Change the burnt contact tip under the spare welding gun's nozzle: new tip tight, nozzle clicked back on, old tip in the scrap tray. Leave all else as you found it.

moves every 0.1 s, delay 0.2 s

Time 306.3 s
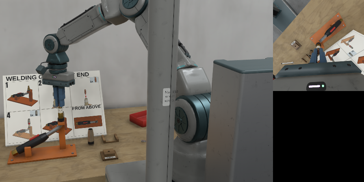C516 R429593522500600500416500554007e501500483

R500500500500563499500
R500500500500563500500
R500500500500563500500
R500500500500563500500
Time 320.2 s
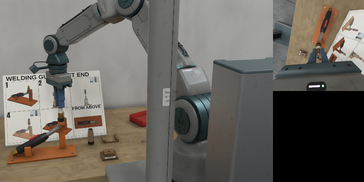C516 R429594522500600500418500558015e501500484

R500500500500470500485
R500500500500485500500
R500500499
hold
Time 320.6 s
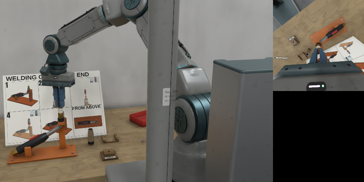C516 R429594522500600500401500512007e503502488

R500500499500505500500
R500500500500525500500
R500500499500548500500
R500500499500560500500
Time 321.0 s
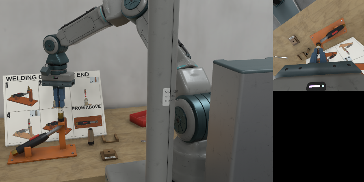C516 R429594522500600500406500534007e503502487

R500500500500563500500
R500500500500563500500
R500500500500563500500
R500500500500563500500
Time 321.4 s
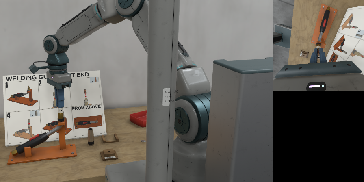C516 R429594522500600500467500595007e499499481

R500500500500563500500
R500500500500563500500
R500500500499563500500
R500500500499563500500
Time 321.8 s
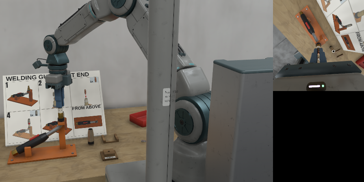C516 R429594522500600500554500584007e494497475

R500501500500563500500
R500501500500564500500
R500501500500562500500
R500501500500555500500
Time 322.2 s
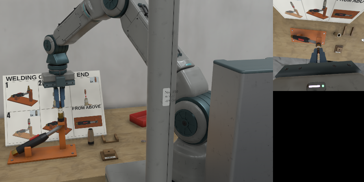C516 R429594522500600500598500522007e490497470

R500501500500546500500
R500501500500536500500
R500501500500528500500
R500501500500522500500
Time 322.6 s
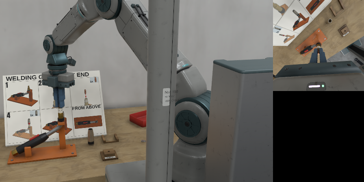C516 R429594522500600500590500456007e486497466

R500501500500518500500
R500501500500514500500
R500501500500511500500
R500501500500509500500
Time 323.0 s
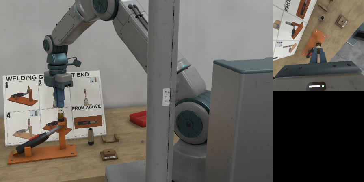C516 R429594522500600500574500433007e484497464

R500501500500508500500
hold
hold
hold
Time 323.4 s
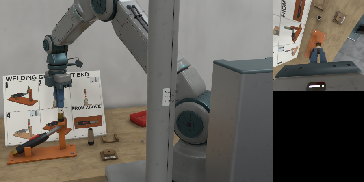C516 R429594522500600500567500426007e484497463

R500501500500500500514
R500501500500500500510
hold
hold
R501495500
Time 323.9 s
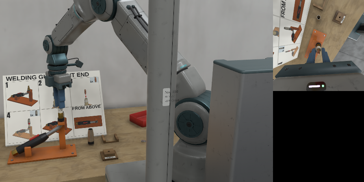C516 R429594522500600500567500426017e484497464

R501488500
R501481500
R501477500
R506480501500496500500
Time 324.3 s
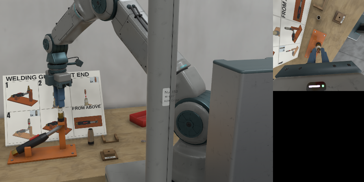C516 R429591522500600500567500426017e485496463

R514488503500491500500
R527500505499484500509
R537510507500477500500
R546518508500472500500
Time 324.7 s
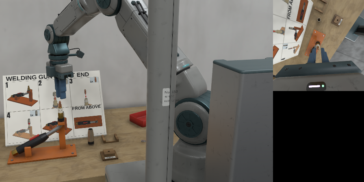C516 R434585523500600500575500434022e490492463

R549521508500469500500
R551522509500469500500
R551521509500468500500
R552521509500468500500
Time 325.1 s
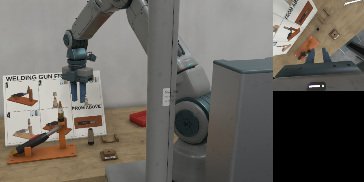C516 R454593527500600500596500471026e500489467

R552522510500468500500
R551522510500468500500
R551522509500468500500
R551522509500468500500
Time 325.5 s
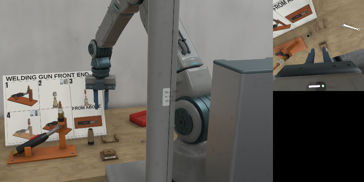C516 R475602532500600500599500516026e510488473

R552522509500468500500
R552522509500468500500
R551522509500468500500
R551522509501468500500
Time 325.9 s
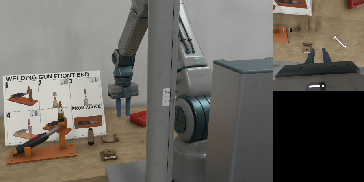C516 R493610536500600500585500553026e521489480

R551521510501468500500
R547525508500471500500
R539531507500476499500
R526532505500484499500
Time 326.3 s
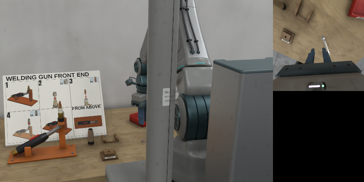C516 R514619541499600500553500585026e534493488

R513527502500492500500
R504519501501497500500
R501512500
R500506500
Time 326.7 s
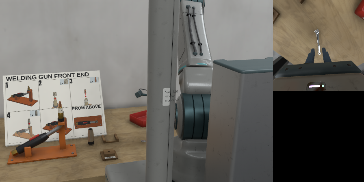C516 R523632543500600500535500594026e538500495

R500503500
hold
R500501500
hold
